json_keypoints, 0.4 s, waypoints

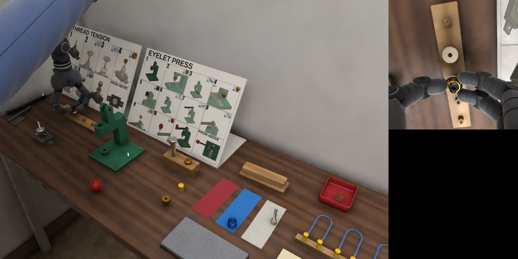R 689 324 42, -1 0 -100, 99 -17 0, 15, tips 0 -21 159, 15 16 160, -15 17 160. Base. Camera 103 -750 763, 63 51 -58, 63 -78 0
{"arm": {"points": [689.8, 324.0, 161.6, 671.8, 326.6, 41.7, 706.6, 320.6, 41.5], "thumb": [0.0, -21.1, 158.7], "index": [15.2, 16.0, 159.9], "middle": [-15.2, 17.5, 160.2]}, "base": [0.0, 0.0, 0.000]}

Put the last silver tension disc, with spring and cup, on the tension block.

{"arm": {"points": [685.7, 323.5, 146.4, 674.1, 325.2, 25.9, 705.7, 319.7, 27.1], "thumb": [0.0, -19.2, 157.8], "index": [15.2, 14.9, 159.5], "middle": [-15.2, 14.7, 159.1]}, "base": [0.0, 0.1, 0.000]}
